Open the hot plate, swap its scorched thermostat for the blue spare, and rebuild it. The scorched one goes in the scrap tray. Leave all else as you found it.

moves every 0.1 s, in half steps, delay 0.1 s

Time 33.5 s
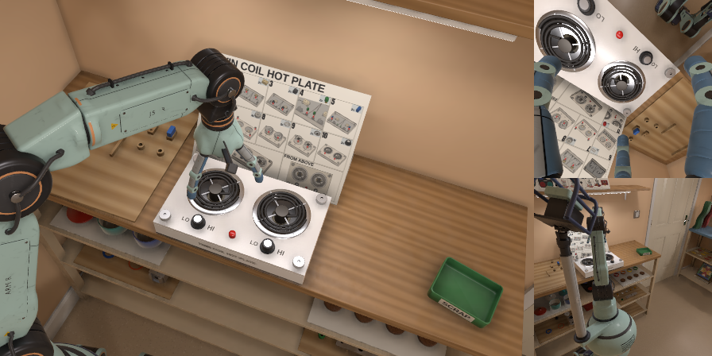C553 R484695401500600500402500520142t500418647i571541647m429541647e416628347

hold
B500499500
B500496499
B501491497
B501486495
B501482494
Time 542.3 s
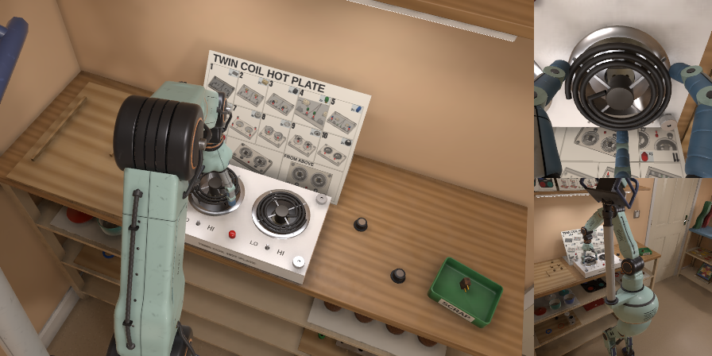C553 R478733421501600500436501577121t500428648i557533648m441533648e470616354

R502516499498500501500
R499516498
R500514500i473482499m528480500
R500510500
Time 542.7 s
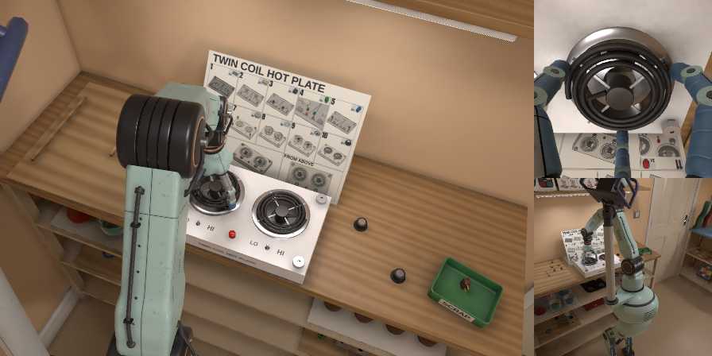C553 R478736421501600499436501577121t500428648i557533648m441533648e470617356

hold
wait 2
Rt500512502i486491501m514490502
Rt500501500i500500501m500500501
R500496500t500498500i502501500m498501500
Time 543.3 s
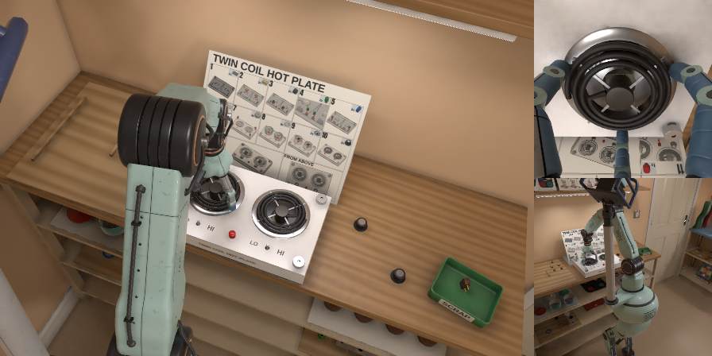C553 R478738421501600499436501577122t500427648i557532648m441533648e470618357

R502494499t500496500i503502500m497502500
R503486498t500495500i506503500m495503500
R505480496t500497499i507504499m494504499
R503486498t500500499m497502499
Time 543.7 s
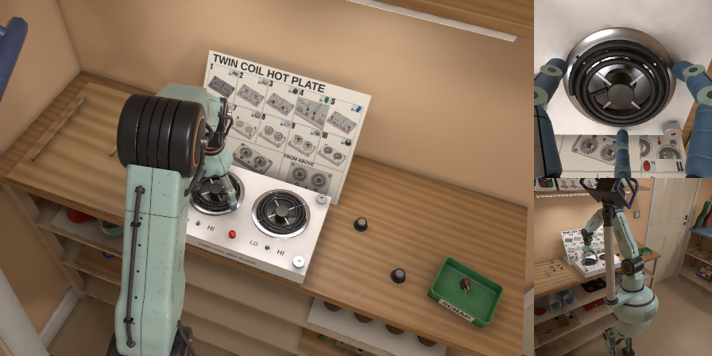C553 R478736421501600499436501577131t500423647i561535648m437536648e470617356

Ri502502499
Rm500501499
hold
R500498500t500507500i495498500m504498499
Rt500513500i490494500m510494500
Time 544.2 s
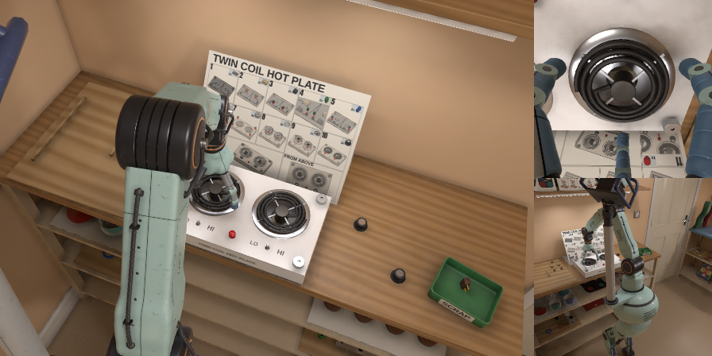C553 R478735421501600499436501577137t500423646i566538647m434538647e470616355

R500496500i490494500m510494500
R500498500t500508500i491494500m510494500
R500502500t500504500i490494500m510494500
R500504500t500504500m509495500
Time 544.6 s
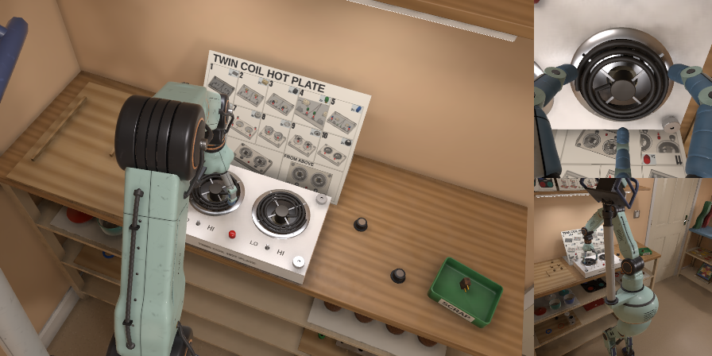C553 R478734421501600499436501577110t500437647i554531647m446531647e470616354

R500504500t500505500i496498500m504498500
R500506500t500507500i497499500m503499500
R500508500t500502501i492496500m507496500
R500508500t500501500i499499500m501499500
